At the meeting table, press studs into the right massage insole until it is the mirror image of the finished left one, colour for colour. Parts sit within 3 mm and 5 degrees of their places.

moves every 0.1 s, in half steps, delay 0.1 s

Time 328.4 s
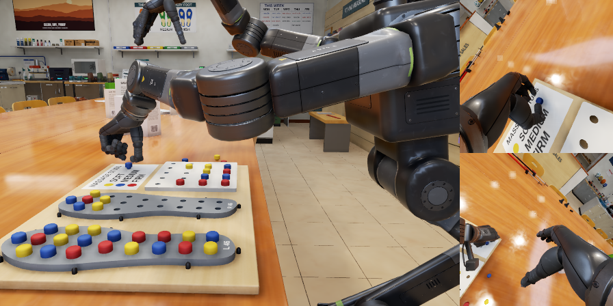C512 R456474476500600500400500508096t515488623i521606624m504606625r487607622l472604602e519466531 L440548444500600500581499442010t518471606i518435608m507457574r490460566l479461560e503504364

L502508500
L502506498
L502504498
hold
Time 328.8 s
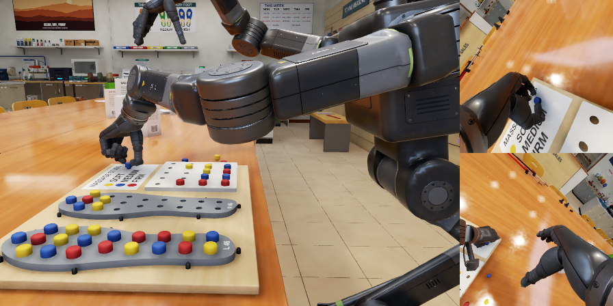C512 R456474476500600500400500508096t515488623i521606624m504606625r487607622l472604602e519466531 L440550444500600500581500442010t518471606i518435608m507457574r490460566l479461560e503505364

L502500498
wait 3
L504498500t500498500i500503500
L506498500t500495500i500505500
hold
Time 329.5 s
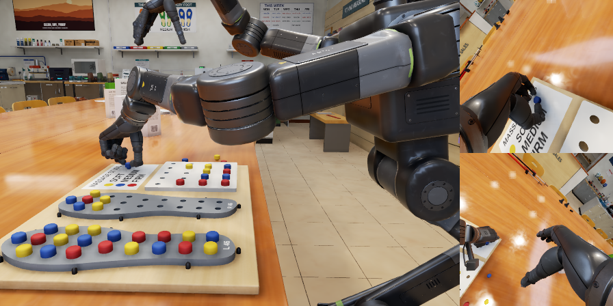C512 R456474476500600500400500508096t515488623i521606624m504606625r487607622l472604602e519466531 L440551444500600500581500442010t518471606i518435608m507457574r490460566l479461560e503505364

Li501505500
Lt500503500i500501500
Lt500500499i500502498m500500499r500500499l500500499
Lt500497498i500504497m500500497r500500497l500500497
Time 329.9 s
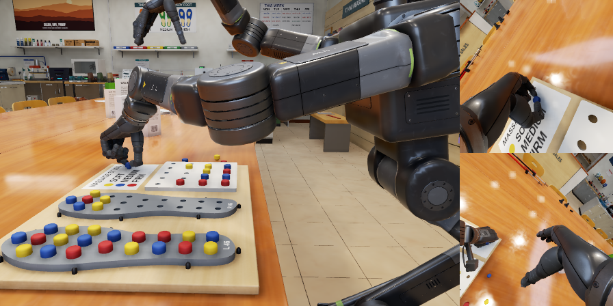C512 R456474476500600500400500508096t515488623i521606624m504606625r487607622l472604602e519466531 L440551444500600500581500442005t518468606i518439608m507457574r490460566l479461560e503505364

Li501504498l501500497
Lt501496499i501505499m500500497r500500497
Li501504499m500500497r500500497l501499497
Lt500498500i500503500m500500497
